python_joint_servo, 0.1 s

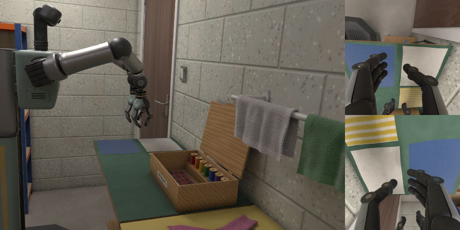R joints 113 14 -117 93 -64 16 -11, 567 -48 141, 9 4 -100, -100 1 -8, 23, tips 0 -21 145, 23 19 147, 0 20 147, -23 19 147. L joints 112 24 -116 98 -66 13 -16, 567 113 139, 9 -4 -99, 100 1 9, 35, tips 0 10 145, 23 -43 150, 0 -43 150, -23 -43 150. Torso joints 723. Base. Camera 195 -1622 527, 32 93 -20, 95 -32 6
right.servo_j([1.968, 0.247, -2.049, 1.624, -1.119, 0.283, -0.185])
right.gripper.move(0.023)
right.move_thumb(0.000, -0.021, 0.145)
right.move_index(0.023, 0.019, 0.147)
right.move_middle(0.000, 0.020, 0.147)
right.move_ring(-0.023, 0.019, 0.147)
left.servo_j([1.951, 0.424, -2.031, 1.709, -1.160, 0.220, -0.286])
left.gripper.move(0.035)
left.move_thumb(0.000, 0.010, 0.145)
left.move_index(0.023, -0.043, 0.150)
left.move_middle(0.000, -0.043, 0.150)
left.move_ring(-0.023, -0.043, 0.150)
torso.move(0.723)
base.move(0.000, 0.000, 0.000)

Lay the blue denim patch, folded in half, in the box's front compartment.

right.gripper.move(0.022)
right.move_thumb(0.000, -0.018, 0.145)
right.move_index(0.023, 0.021, 0.147)
right.move_middle(0.000, 0.021, 0.147)
right.move_ring(-0.023, 0.022, 0.147)
left.gripper.move(0.042)
left.move_thumb(0.000, 0.011, 0.145)
left.move_index(0.023, -0.051, 0.149)
left.move_middle(0.000, -0.051, 0.149)
left.move_ring(-0.023, -0.051, 0.149)
